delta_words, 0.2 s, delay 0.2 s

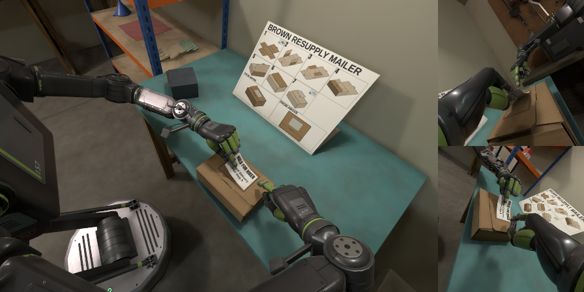R 153 513 189, -8 95 29, -27 -30 92, 0, tips 33 78 94, 29 110 122, 6 40 64, -10 38 59, -22 38 54. L 54 494 308, 55 62 -57, -49 79 38, 0, tips 16 -41 123, 17 -51 125, 6 -45 62, -10 -43 56, -22 -42 51. Base. Camera 591, 2 80 59, 100 -3 0

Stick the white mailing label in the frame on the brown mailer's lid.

R left 33 down 21 away 33 tipaway 0t500500501i500500500m500499501r500500500l500500500 L left 2 down 10 away 4t503486494i503515494m500500500r500500500l500500500 B500500500
